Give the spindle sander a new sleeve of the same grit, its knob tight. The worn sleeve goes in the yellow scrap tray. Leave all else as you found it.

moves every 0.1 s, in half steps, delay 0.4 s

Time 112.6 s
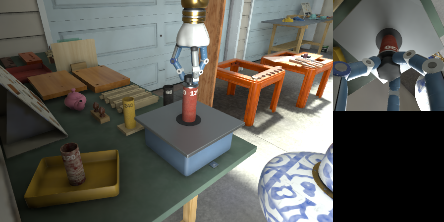C528 R518549402500600500587500451030t500477646i523502645m487520645e581466353

Rt500485501i512515501m483502502
Rt500482501i514517501m480503502
Rt500481501i515515501m480505501
Rm484504500
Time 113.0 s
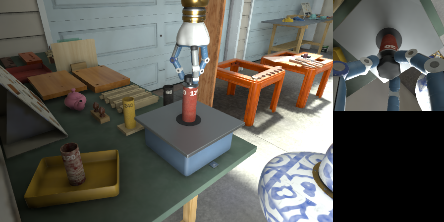C528 R518548402500600500587500450035t500475645i526504645m485521644e581466353

Rt500492500i507505500
hold
hold
R502488501500496500500
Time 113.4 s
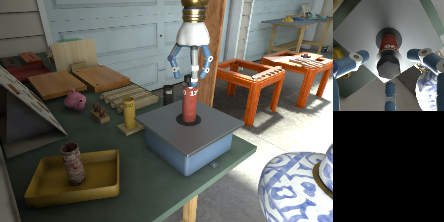C528 R518548402500600500587500450071t500456647i539521646m465524647e581466353

R502464501500488500500i500501500
R503446497502478501500
R504440495504472502500
R508442493504468502500
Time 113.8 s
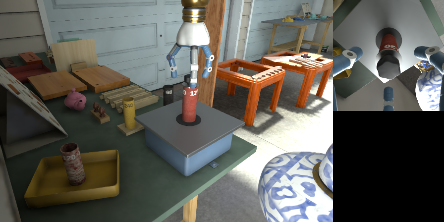C528 R518548402500600500587500450088t500448647i545525646m455526646e581466353

R512452492505468502500
R516460489508470506500
R516466488510470507500
R517472486510470507500
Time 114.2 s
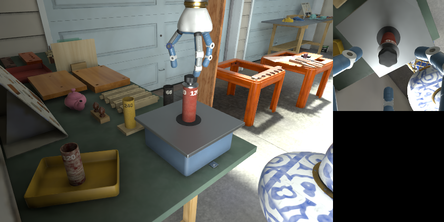C528 R518540401499600501592501460088t500448647i545526646m455526646e584465351

R517476486510470507500
R520478485510470507500
R520478485510472507500
R520480485511472509500
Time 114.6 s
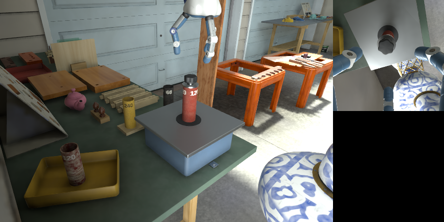C528 R520529399495600506598506483088t500448647i545526646m455526646e591462345

R521482483511470509500
R516486488508476506500
R507492494
R501498498500498500500
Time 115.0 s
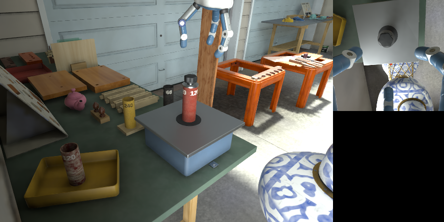C528 R525524395487598513599512510088t500448647i545526646m455526646e599461338

R500500500
hold
hold
hold
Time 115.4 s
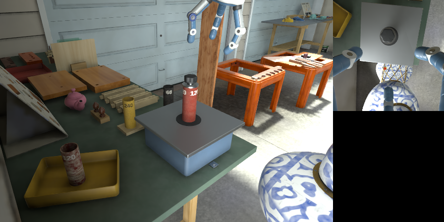C528 R528521393479596517595516526088t500448647i545526646m455526646e606461332

R499502502
hold
hold
hold
hold
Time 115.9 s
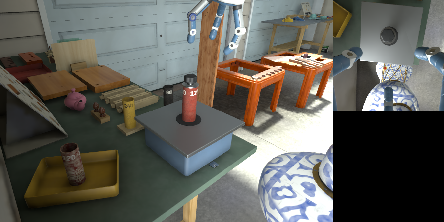C528 R528521393479596516595516527088t500448647i545526646m455526646e606461332

hold
hold
hold
hold
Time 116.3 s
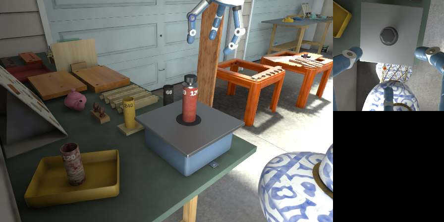C528 R528521393480597516595516527088t500448647i545526646m455526646e605461332

hold
hold
hold
hold
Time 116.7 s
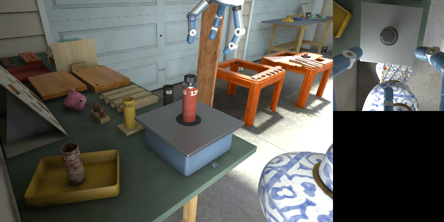C528 R528521393480597516595516527088t500448647i545526646m455526646e605461332

done
